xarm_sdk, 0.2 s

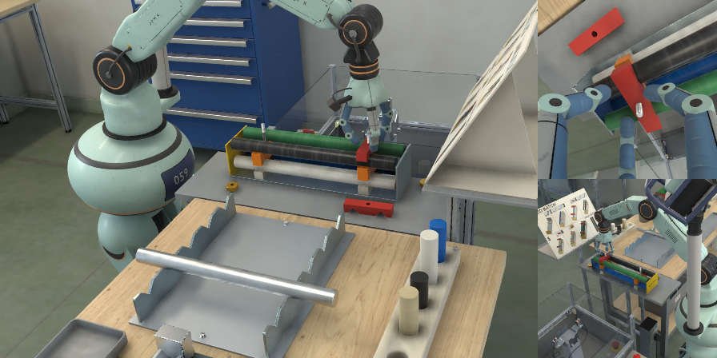R 613 -6 1030, 5 0 -100, -52 85 -3, 43, tips 0 -30 146, 25 15 146, -25 14 146. Base. Camera 1012 -1211 1687, -41 76 -50, 90 42 -11
arm.set_servo_cartesian([613.1, -5.9, 1029.6, -178.5, 2.1, -148.7])
arm.set_gripper_position(255)
arm.move_thumb(0.0, -29.5, 146.3)
arm.move_index(25.4, 15.0, 146.3)
arm.move_middle(-25.2, 14.0, 146.1)
base.move(0.0, 0.0, 0.0)

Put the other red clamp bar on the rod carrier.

arm.set_servo_cartesian([615.5, -16.6, 1046.6, -179.1, 1.8, -152.2])
arm.set_gripper_position(290)
arm.move_thumb(0.0, -34.5, 146.3)
arm.move_index(29.4, 17.0, 146.3)
arm.move_middle(-29.2, 17.0, 146.1)
base.move(-0.1, 0.0, 0.0)
